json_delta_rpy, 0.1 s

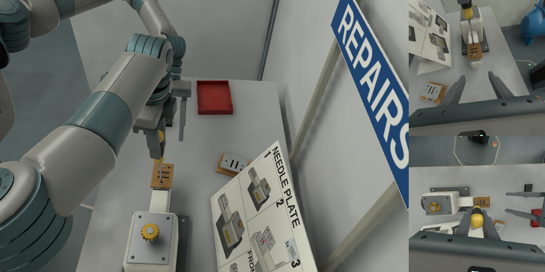R 511 108 263, 0 1 -100, -7 100 1, 29. L 475 257 129, 16 -65 -74, -97 -24 0, 70. Base. Camera 724 -343 870, -15 64 -75, 96 27 4

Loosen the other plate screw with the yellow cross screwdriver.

{"right": {"position": {"x": 0.7, "y": 0.6, "z": -0.9}, "rotation": {"roll": -0.1, "pitch": 0.1, "yaw": 1.7}, "grip": 0.00}}
